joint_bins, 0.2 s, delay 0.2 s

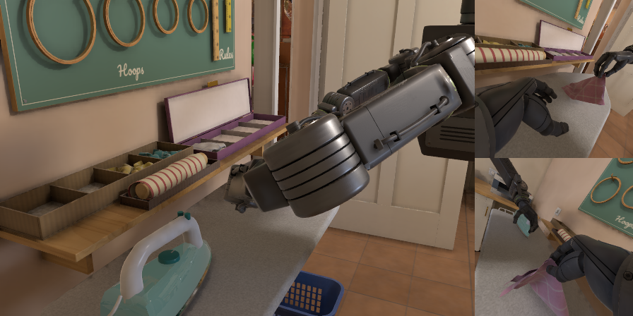R joints 77 63 -104 124 64 -14 20, 423 -83 1030, 4 40 -91, 58 74 35, 0, tips 13 37 103, 18 49 106, 3 48 105, -10 43 102, -23 44 92. L joints 55 70 -89 114 136 -17 -12, 412 131 1000, -28 -77 -57, -94 34 0, 49, tips 12 -9 104, 18 -70 105, 3 -71 105, -11 -71 103, -23 -73 92. Torso joints 833. Base. Camera 37 911 1366, 48 -82 -30, -87 -50 0

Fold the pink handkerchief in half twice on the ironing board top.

105 129 151 137 95 109 168 0 128 128 128 128 128 128 128 128 128 128 128 128 128 128 128 128 128 128 128 128 128 128 156 128 128 128 128 128 128 128 128 128 128 128 128 128 128 128 128 128 128 128
